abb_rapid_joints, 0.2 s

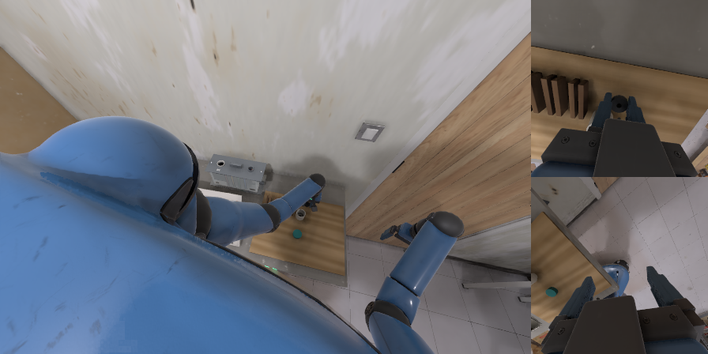R joints 4 20 92 0 -112 -4, 547 -251 216, 0 0 -100, 0 -100 0, 94. L joints -10 25 54 0 -80 34, 570 132 57, 1 0 -100, 41 -91 0, 28. Torso joints 840. Base. Head 38 55. Camera 87 44 936, 45 35 -82, 62 -79 0
T_ROB_R: MoveAbsJ [4.3,20.1,91.5,0.0,-111.7,-4.3], vmax, fine, tool0;
T_ROB_R: g_MoveTo 94.0;
T_ROB_L: MoveAbsJ [-9.8,25.4,54.5,-0.1,-79.5,34.2], vmax, fine, tool0;
T_ROB_L: g_MoveTo 28.3;
Set_torso [840.5];
Set_base [0.0,0.0,0.0];
Set_head [38.0,55.0];

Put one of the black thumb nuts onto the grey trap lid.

T_ROB_L: MoveAbsJ [-8.9,24.5,60.4,-0.1,-85.3,34.8], vmax, fine, tool0;
T_ROB_L: g_MoveTo 0.0;
